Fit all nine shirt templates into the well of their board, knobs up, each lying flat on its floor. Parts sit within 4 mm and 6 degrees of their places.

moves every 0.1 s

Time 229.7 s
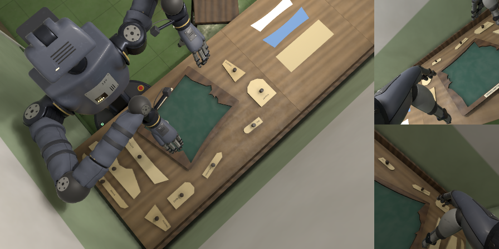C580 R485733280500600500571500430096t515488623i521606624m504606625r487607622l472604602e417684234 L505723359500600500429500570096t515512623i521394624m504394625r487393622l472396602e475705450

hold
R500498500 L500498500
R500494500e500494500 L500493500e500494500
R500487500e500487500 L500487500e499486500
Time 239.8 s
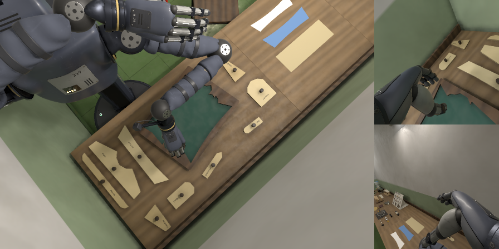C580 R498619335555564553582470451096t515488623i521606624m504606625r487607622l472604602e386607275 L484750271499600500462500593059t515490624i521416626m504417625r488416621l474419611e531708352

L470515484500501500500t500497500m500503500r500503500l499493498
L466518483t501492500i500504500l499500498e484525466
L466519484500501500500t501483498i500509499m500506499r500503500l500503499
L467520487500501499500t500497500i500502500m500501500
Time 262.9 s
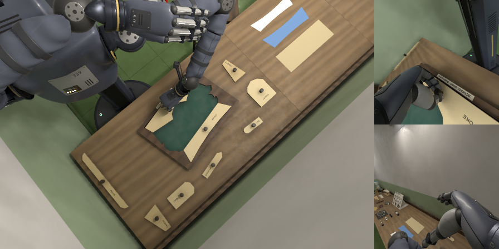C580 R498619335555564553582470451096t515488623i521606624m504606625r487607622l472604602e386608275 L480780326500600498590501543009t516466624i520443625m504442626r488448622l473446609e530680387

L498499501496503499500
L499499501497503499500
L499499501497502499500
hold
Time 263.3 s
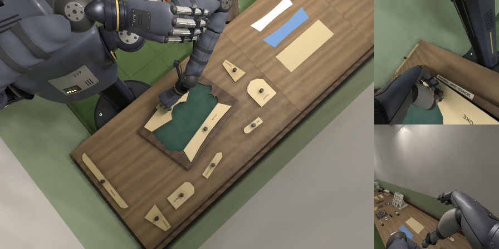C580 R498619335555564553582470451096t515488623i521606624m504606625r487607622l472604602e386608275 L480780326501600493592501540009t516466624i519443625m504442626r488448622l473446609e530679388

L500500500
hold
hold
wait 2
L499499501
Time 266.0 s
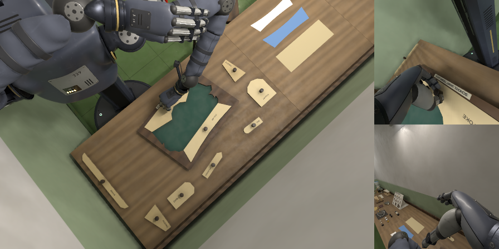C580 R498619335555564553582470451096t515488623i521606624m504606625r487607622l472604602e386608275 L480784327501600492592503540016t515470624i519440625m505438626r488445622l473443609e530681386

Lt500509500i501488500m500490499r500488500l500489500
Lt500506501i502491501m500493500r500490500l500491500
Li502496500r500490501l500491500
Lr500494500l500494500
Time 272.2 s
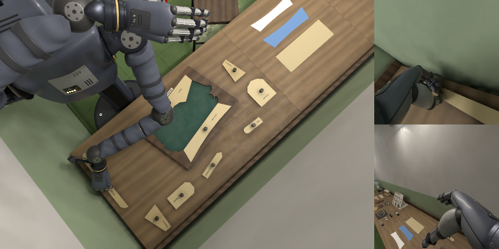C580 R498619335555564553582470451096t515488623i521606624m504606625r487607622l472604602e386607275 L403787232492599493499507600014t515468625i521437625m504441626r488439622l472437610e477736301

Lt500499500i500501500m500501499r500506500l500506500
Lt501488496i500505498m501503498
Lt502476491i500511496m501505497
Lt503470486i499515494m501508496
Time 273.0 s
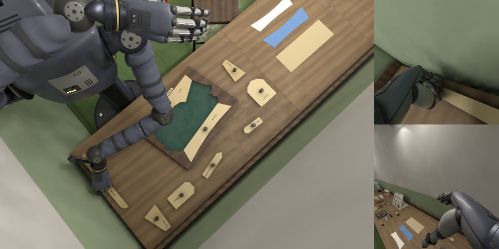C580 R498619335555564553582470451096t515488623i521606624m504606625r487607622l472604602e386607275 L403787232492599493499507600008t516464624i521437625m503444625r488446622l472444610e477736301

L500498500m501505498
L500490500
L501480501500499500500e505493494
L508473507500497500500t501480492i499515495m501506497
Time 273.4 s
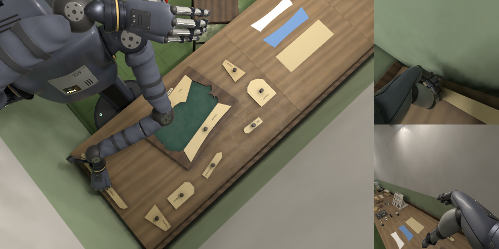C580 R498619335555564553582470451096t515488623i521606624m504606625r487607622l472604602e386607275 L403783232492599493499507600009t516464624i521437625m504444625r488446622l472445610e478735300

L518473514500495500500
L528479521500494500500t502477491i499517494m501507497
L534487525500494500500t502474489i498519493m500508497
L536492525500492500500t502473488m500508496e529500520
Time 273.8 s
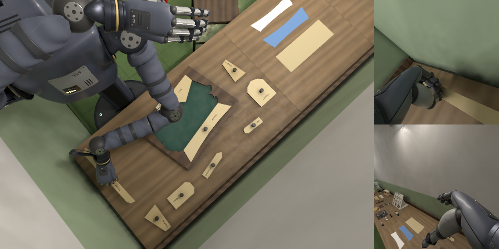C580 R498619335555564553582470451096t515488623i521606624m504606625r487607622l472604602e386607275 L414774240492599492491507599008t516464624i522437626m504444625r488446622l472445610e488735305

L535495524501490499500t502473488i498520492m500510496r500502500l500501500
L532497522501488499500i499521492m501509496
L530499520500485500500
L529499518500484500500e512503518
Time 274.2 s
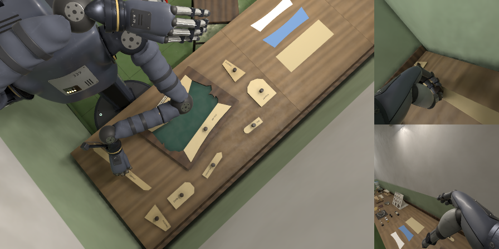C580 R498619335555564553582470451096t515488623i521606624m504606625r487607622l472604602e386608275 L428772249494599491473507596007t516463624i523438626m503445625r488448622l472446610e497736314

L529499518501484500500
L529499517501484499500
L528499517500483499500
L527498516500483500500
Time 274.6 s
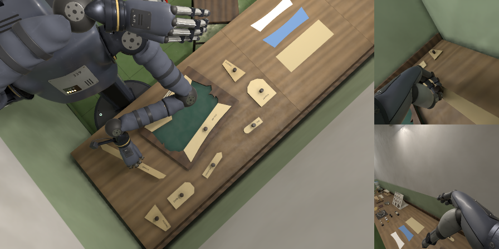C580 R498619335555564553582470451096t515488623i521606624m504606625r487607622l472604602e386607275 L441772256496599490451507587006t515463623i523437626m503446625r488448622l472446610e501737321

L527499516500484500500e508501515
L527499516500484499500t504474488i497522491m501506497
L528500516501484499500
L528500516501484500500
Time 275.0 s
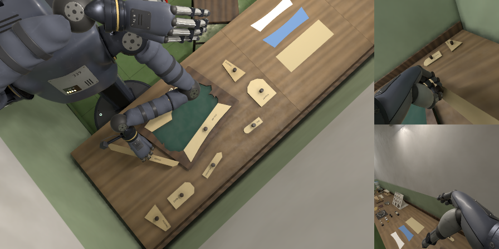C580 R498619335555564553582470451096t515488623i521606624m504606625r487607622l472604602e386608275 L453771263499599490431507572006t515463623i525438626m504446625r488448622l472446610e504738329

L529500516500484500500e509498517
L530501517500484500500
L532501519500484499500
L534501521500484499500i495523490
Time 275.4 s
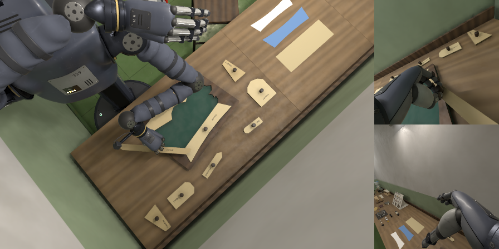C580 R498619335555564553582470451096t515488623i521606624m504606625r487607622l472604602e386607275 L466772270501599489416507554005t515463623i525438626m504446625r488448622l472446610e508737337

L536500522500485500500e515491525
L537500523500486500500
L538500523500486500500
L538501523501486500500t506475489i494524490m501504498e516484528
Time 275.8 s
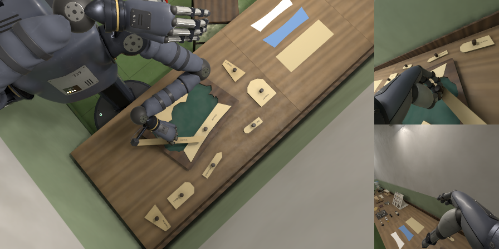C580 R498619335555564553582470451096t515488623i521606624m504606625r487607622l472604602e386607275 L482772280503599490406506534004t514462623i526438626m504448624r488448622l472446610e515733349

L538500523501487500500
L538500522500487500500t507475489i493524489
L536501522500486499500t509476489i490526488m500503500r500501500l500501500
L536502522500485499500t507475489i491517494m500506498l500502500e511481521
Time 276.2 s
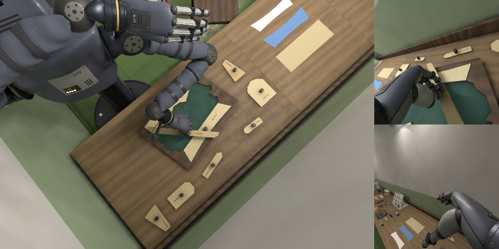C580 R498619335555564553582470451096t515488623i521606624m504606625r487607622l472604602e386607275 L499772290505599491401506515000t513459622i526436626m504451622r488448622l472446610e521725361

L536502521500484500500t505475488m500503499
L533502518500484500500t501474487i497526490m500498501
L526503515500484500500
L517507510501485500500t502476488
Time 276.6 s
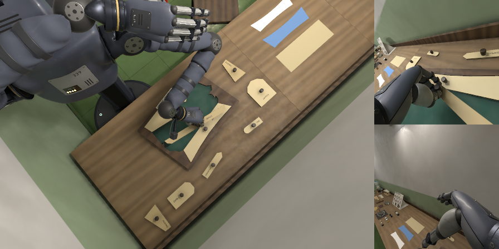C580 R498619335555564553582470451096t515488623i521606624m504606625r487607622l472604602e386607275 L513774298507599492401506491000t514458622i524433627m504452622r488449622l472448610e524718368

L509510506501487500500
L504515503500492499500t502477489i497526491
L501516500
L500511500500500500500
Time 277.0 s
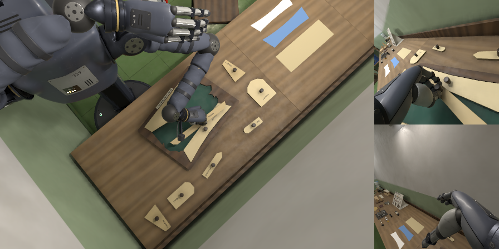C580 R498619335555564553582470451096t515488623i521606624m504606625r487607622l472604602e386607275 L516779299508599493403507478000t513458622i526435627m504452623r488449622l472448610e522722368

Lt501478489i494523491m500503498
hold
hold
L499500499500498499500
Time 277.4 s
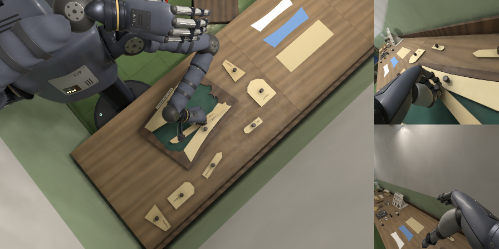C580 R498619335555564553582470451096t515488623i521606624m504606625r487607622l472604602e386607275 L516781299508599493403506479000t512458622i524434627m504452622r488449622l472448610e522722368

L499500499499496499500
L498500500499493499500i496525491m501502500
L498500500499492498500e497506493
L498500500498491498500
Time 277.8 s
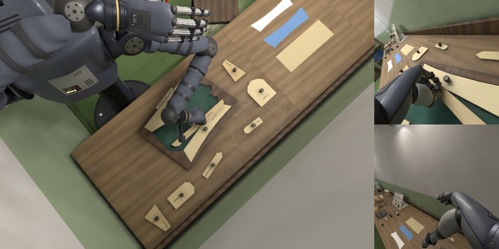C580 R498619335555564553582470451096t515488623i521606624m504606625r487607622l472604602e386607275 L515781299511599493405508470000t513458622i523433627m504453622r488449622l472448610e521724366

L498499498498491498500t500478489i497525491e500503491
L496499496498492499500e511490480
L498499498498492498500e521474471
L501500501499490498500e519474473
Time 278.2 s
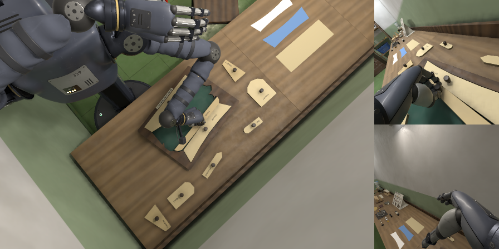C580 R498619335555564553582470451096t515488623i521606624m504606625r487607622l472604602e386608275 L514781298514599491410509458000t513458622i524433627m504453622r488449622l472448610e525720358

L501500502499490498500t498478490m500501500e511481478
L498500501499491499500e507486480
L498499500499492499500e506488481
L498499500499493499500e504492486
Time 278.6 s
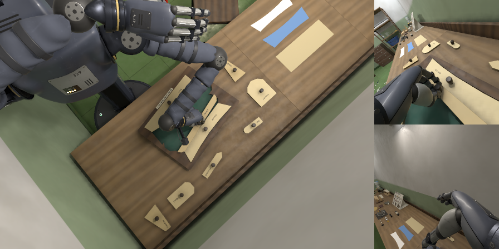C580 R498619335555564553582470451096t515488623i521606624m504606625r487607622l472604602e386608275 L514781299518598491417511446000t512458622i524433627m504452623r488449622l472448610e529714349

L499499500499495499500t498479489m501503498
Le500498495
hold
hold
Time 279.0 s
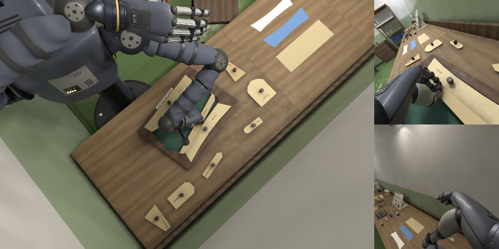C580 R498619335555564553582470451096t515488623i521606624m504606625r487607622l472604602e386608275 L514781299520598491419511442000t513458622i524433627m504452623r488449622l472448610e529713347

hold
L500500500500501500500
L500501501500503499500t497479490m500502499
L499501501500504499500
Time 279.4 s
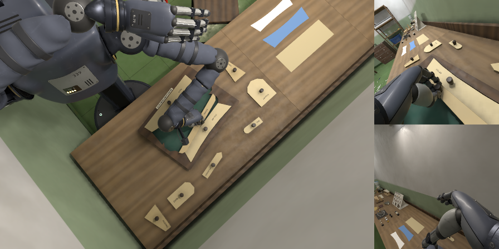C580 R498619335555564553582470451096t515488623i521606624m504606625r487607622l472604602e386608275 L514781299520598491418511444000t512458622i524433627m504452623r488449622l472448610e529713348

L499500501500505500500
L499500501500506500500t496480490i496524491
L499501501500506500500
L499501501500505500500
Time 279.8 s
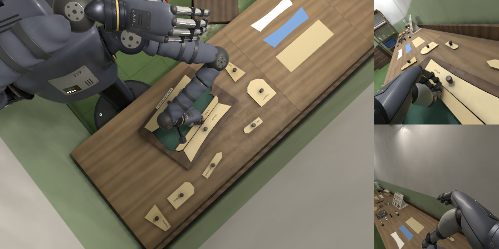C580 R498619335555564553582470451096t515488623i521606624m504606625r487607622l472604602e386608275 L514781299519598489413511451000t512457622i524434627m504452623r488449622l472448610e529712349

L500500501500503500500
hold
hold
Lt495481490
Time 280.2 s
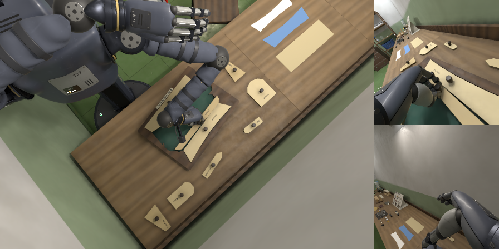C580 R498619335555564553582470451096t515488623i521606624m504606625r487607622l472604602e386608275 L514781299519598489413511453000t512457622i524434627m504452623r488449622l472448610e530711349

hold
hold
L499500500500500499500t507477489
hold
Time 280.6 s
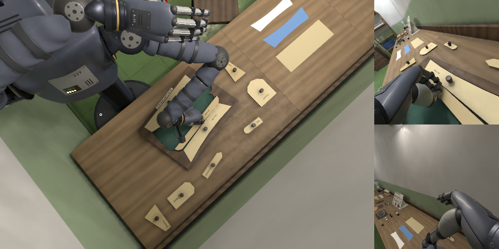C580 R498619335555564553582470451096t515488623i521606624m504606625r487607622l472604602e386608275 L514781299520597489413512453000t513458622i524434627m504452623r488449622l472448610e530712349

L499501499499499499500t502478490i496523492
L499501499499498499500t502477489m500501500
L499501499
L500501499500499499500t502478489
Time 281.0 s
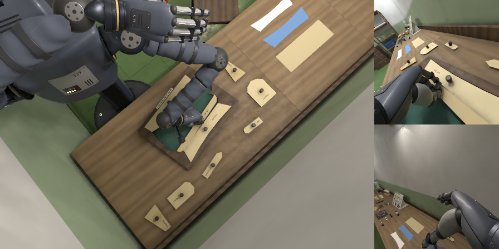C580 R498619335555564553582470451096t515488623i521606624m504606625r487607622l472604602e386608275 L514782299521597488414513451000t512457622i523433627m504452623r488449622l472448610e529713349

Lt501478490m501503499
hold
Lt501478489m501502499
hold
hold
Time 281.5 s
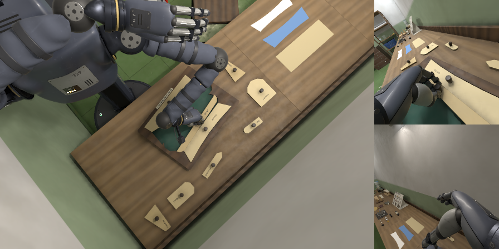C580 R498619335555564553582470451096t515488623i521606624m504606625r487607622l472604602e386608275 L514782299522597488414513451000t513457622i523433627m504452623r488449622l472448610e529713348

hold
L500501500t500484492i498519494m500502499
L500501501t500494498i499506499m500501500
L500501502t500501500i500499500m500499500r500499500l500499500
L500500502t500502500i499497500m500497500r500497500l500497500
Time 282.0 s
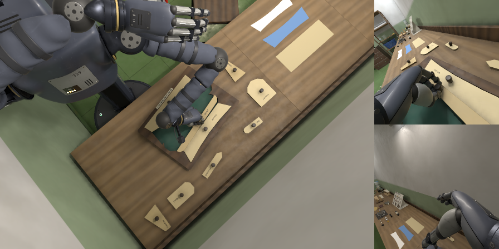C580 R498619335555564553582470451096t515488623i521606624m504606625r487607622l472604602e386608275 L514782299522597488414513451001t513458623i524432628m504452623r488449622l472447610e529713349

L500500502t499503500i499497500m500496500r500496500l500496500
Lt499504500i499497499m500495500r500495500l500495500
L499500500t500513501i499493498m500483502r500484500l500485500
Lt501518501i498491498m500477502r500480500l500481500
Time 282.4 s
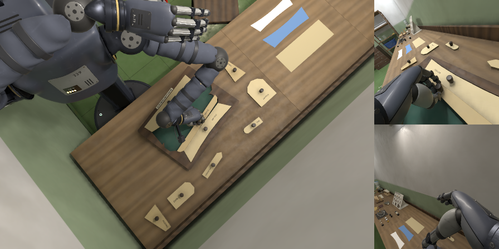C580 R498619335555564553582470451096t515488623i521606624m504606625r487607622l472604602e386608275 L514782300521597488414513451013t513464623i523427627m504445623r488442622l472440610e529713349

Lt502516501i498496499m500482502l500485500
Lt501510501i498501500m500490501l501490499
Li499504500
Ll500498500
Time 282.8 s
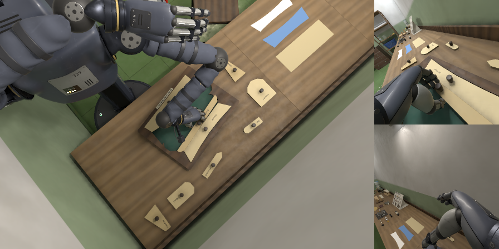C580 R498619335555564553582470451096t515488623i521606624m504606625r487607622l472604602e386608275 L513782300521597488414513451040t514480624i521424626m504426625r488425622l473424609e529713349

L501500500501502502500t501501500
L502500499502503503500t501500500i500501500e504492501
L504499499503505505500
L505499499504506506500i500501500m500501500r500501500
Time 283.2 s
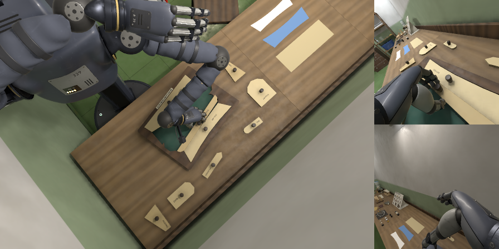C580 R498619335555564553582470451096t515488623i521606624m504606625r487607622l472604602e386607275 L514782299517598490411511455039t515480624i521426626m504426625r488425622l472423609e530710349

L505500499505507507500
L504500499505507507500
L505500500505506507500
L504500500504506507500l500501500
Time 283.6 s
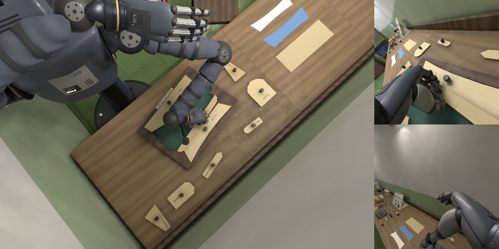C580 R498619335555564553582470451096t515488623i521606624m504606625r487607622l472604602e386607275 L516782299506600496407504464039t515480624i521426626m504427625r488426622l472423609e532706352

L503499499503505505500
L502499499502504503500
L501500500502502502500
L501500500
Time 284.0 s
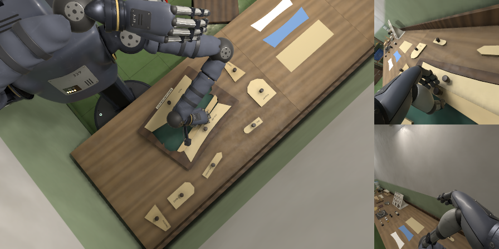C580 R498619335555564553582470451096t515488623i521606624m504606625r487607622l472604602e386607275 L517782299500600500405500470039t515480624i521426626m504427625r488426622l472424609e533704353

L500500500500500500500
hold
Lt500496500i500505500m500504500r500504500l500504500
L500499500t500495500i500506500m500505500r500505500
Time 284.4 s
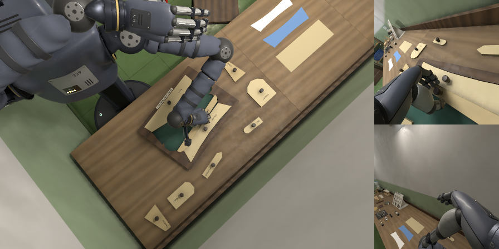C580 R498619335555564553582470451096t515488623i521606624m504606625r487607622l472604602e386607275 L517782299500600500405500470037t515480624i521427626m504427625r488427622l472425609e533704353

Li500506500r500505500l500504500
Lt500496500i500506500m500505500r500505500l500505500
Lt500496500i500506500m500505500r500505500l500505500
Lt500496500i500506500m500505500r500505500l501506500
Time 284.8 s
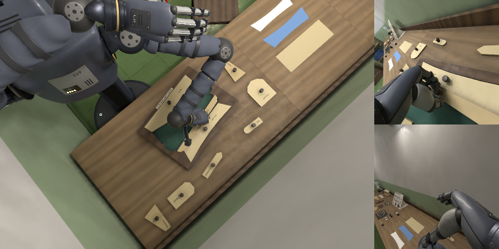C580 R498619335555564553582470451096t515488623i521606624m504606625r487607622l472604602e386607275 L517782299500600500405500470024t515474624i521435626m504434625r488434622l472431609e533704353

Lt500496500i500506500m500505500r500505500l501506500
Lt500496500i500506500m500505500r500505500l500506500
Lt500496500i500507500m500505500r500505500l500506500
Lt500496500m500505500r500505500l500506500
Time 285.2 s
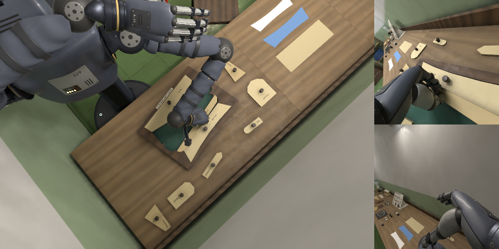C580 R498619335555564553582470451096t515488623i521606624m504606625r487607622l472604602e386607275 L517782299500600500405500470015t515470625i521441626m504440625r488440622l472438610e533704353

Lt499500500i500501499m500505500r500505500l500506500
Lm500503500r500505500l500506500
Lt501491498i500508498m500501499r500507500l500505500
Lt501484495i499510497m500501498
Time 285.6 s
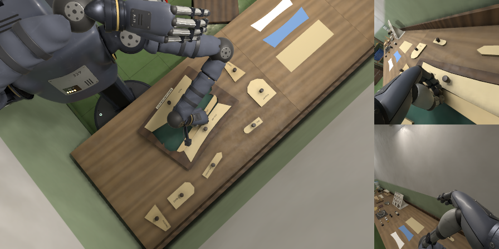C580 R498619335555564553582470451096t515488623i521606624m504606625r487607622l472604602e386607275 L517782299500600500405500470013t515471625i521443626m504443626r488446622l472446610e533704353

Lt502483495i499510497m500502498
Li499510497m500504499l500501500
L500499500t502486496m500505498
L500498500i499511496
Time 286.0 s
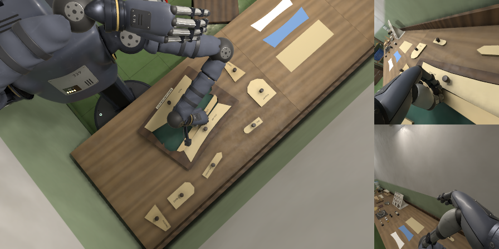C580 R498619335555564553582470451096t515488623i521606624m504606625r487607622l472604602e386607275 L517782299500600500405500470011t515468624i521444626m504442626r488450622l472447610e533704353

L499498500500501500500t502485496i499511496
L499499500500502500500m501505498
L499500499500502500500t502484495
L499500499500502500500
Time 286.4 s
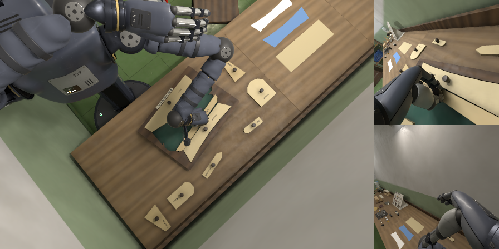C580 R498619335555564553582470451096t515488623i521606624m504606625r487607622l472604602e386607275 L516782299500600500404500472010t515468624i521444626m504442625r488450622l472448610e533704354

L499499499500502500500t503483495i499511496
L499499499500502500500
Li499512496
L499500500t502483494m500506497
